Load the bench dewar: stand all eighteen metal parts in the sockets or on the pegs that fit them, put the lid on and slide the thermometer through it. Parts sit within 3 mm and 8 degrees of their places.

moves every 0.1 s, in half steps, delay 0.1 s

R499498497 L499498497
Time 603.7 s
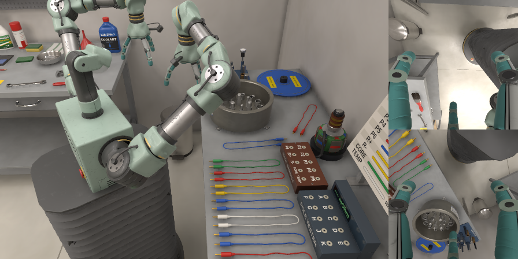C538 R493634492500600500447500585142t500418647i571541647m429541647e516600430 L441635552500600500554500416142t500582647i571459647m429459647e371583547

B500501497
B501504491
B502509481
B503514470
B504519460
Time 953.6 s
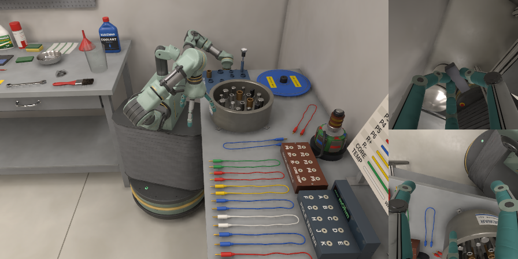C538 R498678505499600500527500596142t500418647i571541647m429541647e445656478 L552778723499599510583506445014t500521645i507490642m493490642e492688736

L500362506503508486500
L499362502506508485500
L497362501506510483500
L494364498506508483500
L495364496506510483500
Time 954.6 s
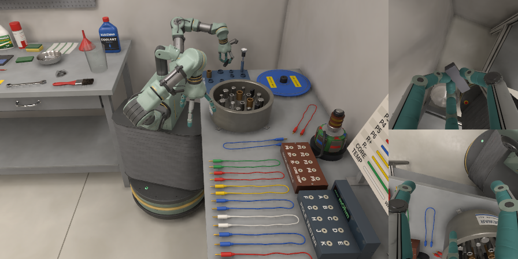C538 R498679505499600500527500596142t500418647i571541647m429541647e445656478 L553724724521597515576494435014t500521645i507490642m493490642e471664725

L494386498506508485500
L496394499505508487500e481486487
L494402498505506487500e487496495
L497412497504506489500e496506505
L496420499502506488500
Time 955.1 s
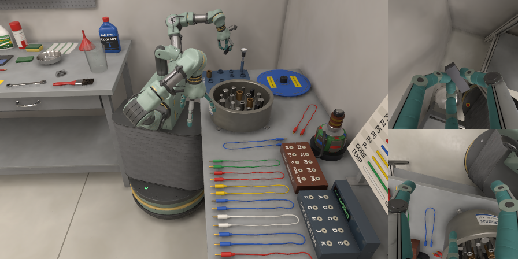C538 R498679505499600500527500596142t500418647i571541647m429541647e445656478 L553702723531593517572489431014t500521645i507490642m493490642e466660721

L498428499503504491500
L497438497503504492500e502494494
L498446495502504494500e507498498
L500454496502504494500
L498462499
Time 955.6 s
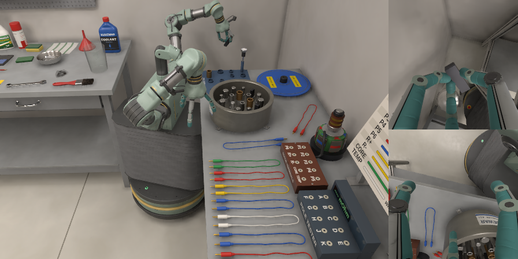C538 R498679505499600500527500596142t500418647i571541647m429541647e445656478 L553688723538591518568486428014t500521645i507490642m493490642e465659721

L498470499501502496500
L498476499
L498484499
L497490501501500498500
hold
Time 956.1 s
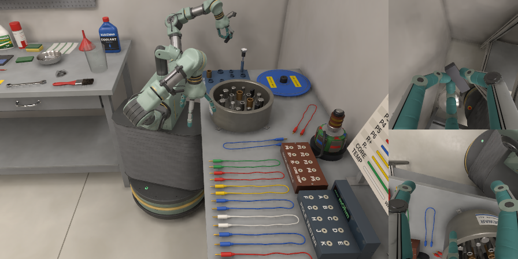C538 R498679505499600500527500596142t500418647i571541647m429541647e445656478 L553683723540590518567485427014t500521645i507490642m493490642e466658720

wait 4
L496496499
hold
hold
B500498500
B500491499
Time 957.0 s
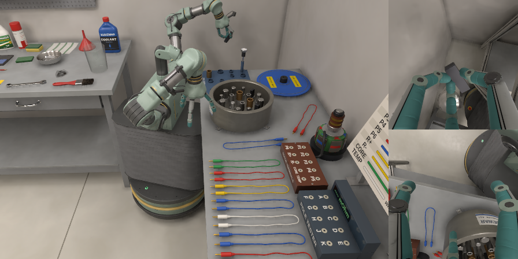C538 R498679505499600500527500596142t500418647i571541647m429541647e445656478 L553682723540590518567485427014t500521645i507490642m493490642e465658720

B499481498
B499470497
B499460496
B498451495
B498443494
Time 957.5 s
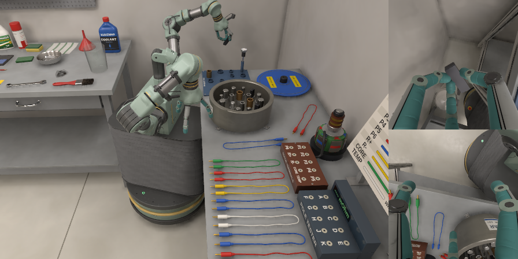C538 R494678495499600500528500596142t500418647i571541647m429541647e441656467 L550682712541590518566485427014t500521645i507490642m493490642e463658709

B498436493
B498431492
B497428492
B497426492
B497425492
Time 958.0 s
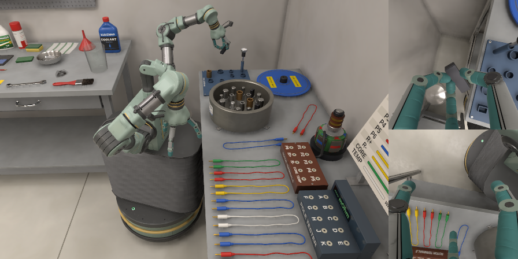C538 R480679460499600500531500595142t500418647i571541647m429541647e428656438 L542682676541590517564485425014t500521645i507490642m493490642e456658679

B497426492
B497428493
B498433493
B498439494
B498446494
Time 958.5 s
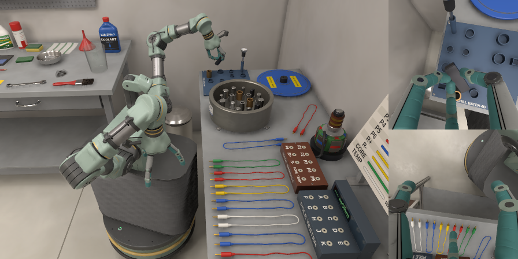C538 R465679425500600500533500594142t500418647i571541647m429541647e412656404 L533682639542590516563485423014t500521645i507490642m493490642e446658645

B498454495
B499463496
B499474497
B500484499
hold
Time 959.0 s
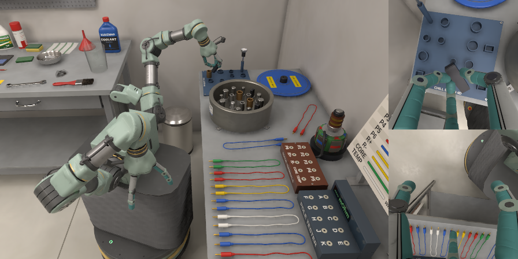C538 R457679406500600501535500594142t500418647i571541647m429541647e402656384 L527682619542589516561485423014t500521645i507490642m493490642e440658624

hold
hold
hold
hold
hold
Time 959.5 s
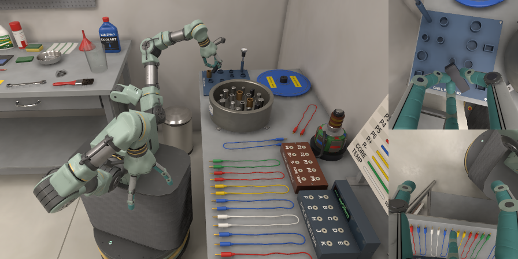C538 R457678406499600500534500594142t500418647i571541647m429541647e402656383 L527682620542590515561485423014t500521645i507490642m493490642e440658623

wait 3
R498492499e500494500 L498490499e500492500
R498482499e500484500 L498480499e500484500
R498470499e502472501 L498468499e500470500
R498458499e503460499 L498456499e502460501
R498448499e502450501 L496446499e501450498
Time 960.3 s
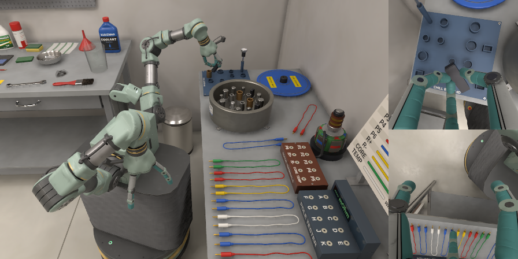C538 R457677406499600500534500594142t500418647i571541647m429541647e402654383 L527680620542590515561485423014t500521645i507490642m493490642e440656623

R498436499e500440506 L496434499e501442496
R496432500e498436510 L497430501e502438494
R496434500e497438508 L497434501e502440494
R496438500e499442504 L497438501e501442496
R498444499e501446498 L498444499e500446500
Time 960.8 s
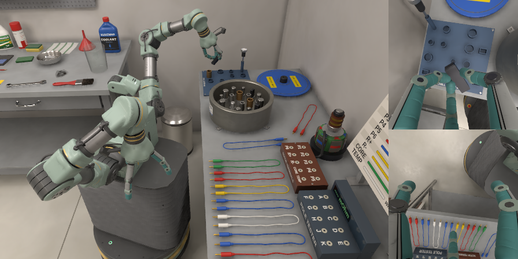C538 R457665406499600500534500594142t500418647i571541647m429541647e402643384 L527669620542590515561485423014t500521645i507490642m493490642e440645622

R498444499e501444498 L498442499e502444501
R498442499e501444498 L498440499e502442501
R498440499e500442500 L498438499e501440498
R496440499e500442500 L496440499e500442500
R498440499e500442500 L496438499e501442498
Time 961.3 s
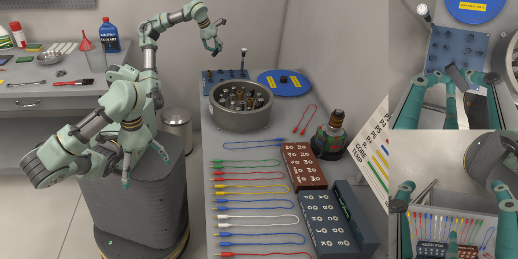C538 R457654406499600500534500594142t500418647i571541647m429541647e401632384 L527657620542590515561485423014t500521645i507490642m493490642e440634622

R498442499e501444498 L496440499e502444501
R498440499e502442501 L498438499e502442501
R498444499e503444497 L498442499e502444501
R496442499e501444498 L498440499e502442501
R496442500e501444498 L497440501e500442500
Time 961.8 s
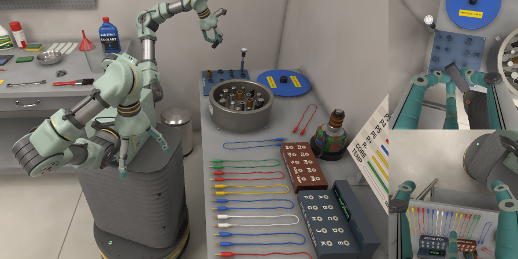C538 R457642406499600500534500594142t500418647i571541647m429541647e401620384 L527646619542590515561485423014t500521645i507490642m493490642e440622622

R496442500e501444498 L497440501e500442500
R497440501e502442501 L496438500e501442498
R498442499e502444501 L496442499e502444501
R498442499e502444501 L496442499e502444501
R496444499e501446498 L498442499e502444501
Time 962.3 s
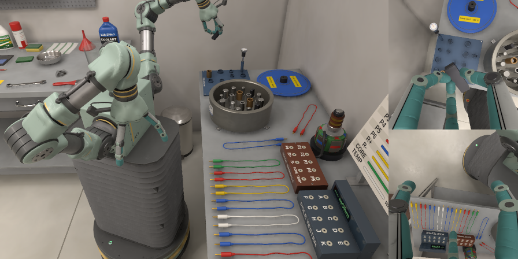C538 R457632406499600500534500594142t500418647i571541647m429541647e401609384 L527636620542590515561485423014t500521645i507490642m493490642e440611622

R496444499e501446498 L498442499e502444501
R496446499e501446496 L498442499e502444501
R498450499e505450493 L496448499e500448504
R498458499e506460489 L496458499e500456506
R498470499 L496470500
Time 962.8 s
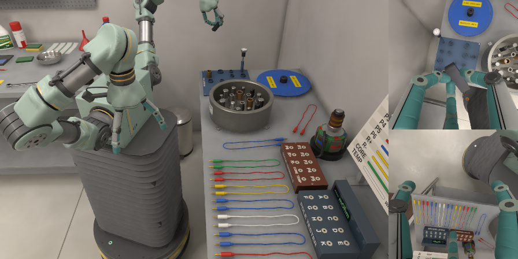C538 R457620406499600500534500594142t500418647i571541647m429541647e401598384 L527624619542590515561485423014t500521645i507490642m493490642e440600622

hold
hold
L498494499
L498494499
hold
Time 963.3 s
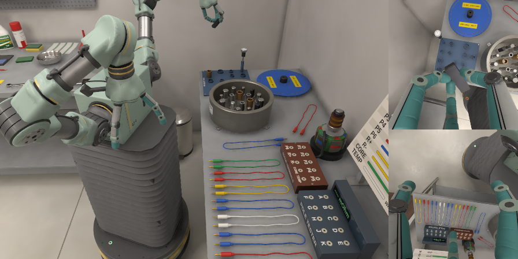C538 R457617406499600500534500594142t500418647i571541647m429541647e402595383 L527621620542590515561485423014t500521645i507490642m493490642e440596623

hold
L500496504501500498500
L503498510504502495500
L510502519505502491500
L516504527509504486500
L524506539511504483500
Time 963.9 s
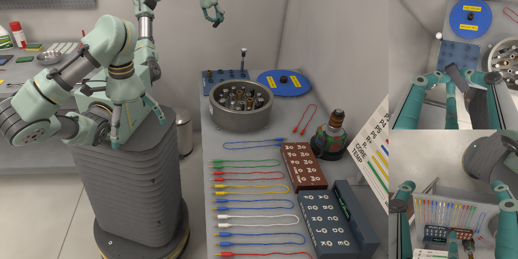C538 R457617406499600500534500594142t500418647i571541647m429541647e402595383 L529621621544588517560484422014t500521645i507490642m493490642e440597624

L530510547514506480500
L537512556517508476500
L542518560520510473500
L547520562524512470500
L551522559526514469500
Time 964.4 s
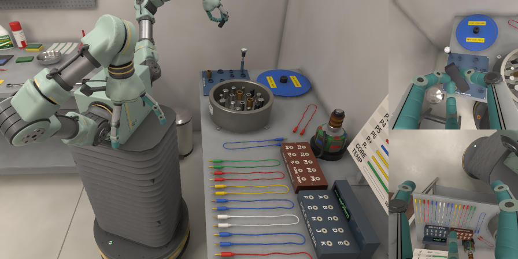C538 R457617406499600500534500594142t500418647i571541647m429541647e402595383 L536624632558578523554485417014t500521645i507490642m493490642e439605629

L555522554527516467500
L556522550529518468500
L557522542529520468500
L557522536531522469500
L555524525529524468500
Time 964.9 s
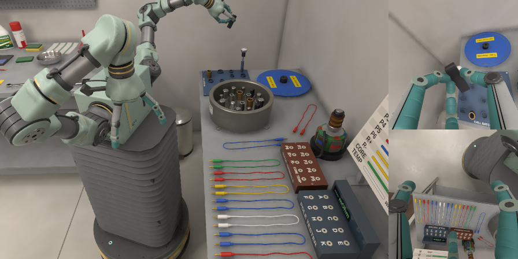C538 R457617406499600500534500594142t500418647i571541647m429541647e402595383 L548629643576559528541491409014t500521645i507490642m493490642e440619637

L551526517528524470500
L546528508526526469500
L541530504526526469500
L534534500523528466500
L527538495521528465500
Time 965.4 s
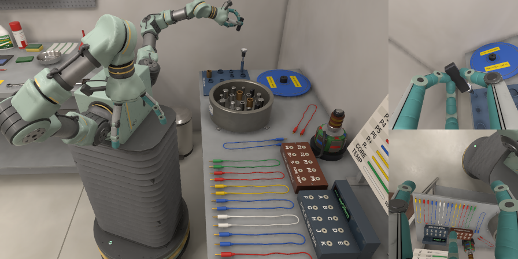C538 R457617406499600500534500594142t500418647i571541647m429541647e402595383 L559634646590536523524502403014t500521645i507490642m493490642e441635642

L517542494516528463500
L507546494512528462500
L489546496508526460500
L470546500504522459500
L449538511501518458500
